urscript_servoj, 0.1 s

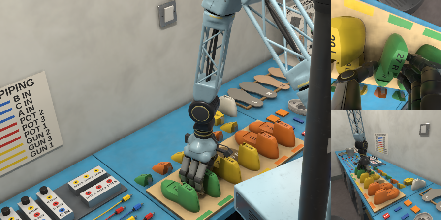R joints -7 40 10 133 -30 6 -74, 511 143 45, 4 7 -100, -48 88 4, 45, tips 0 -33 175, 30 50 178, 0 35 180, -30 35 180. Torso joints 530. Camera -557 700 1067, 78 -33 -53, -44 -89 -9
servoj([-0.1169, 0.6904, 0.1746, 2.3141, -0.5267, 0.1069, -1.2937])
rq_move(179)
set_thumb([0.000, -0.033, 0.175])
set_index([0.030, 0.050, 0.178])
set_middle([0.000, 0.035, 0.180])
set_ring([-0.030, 0.035, 0.180])
set_torso([0.530])

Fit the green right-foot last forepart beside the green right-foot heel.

servoj([-0.1217, 0.6905, 0.1704, 2.3142, -0.5268, 0.1055, -1.2920])
rq_move(136)
set_thumb([0.000, -0.050, 0.175])
set_middle([0.000, 0.045, 0.180])
set_ring([-0.030, 0.046, 0.180])
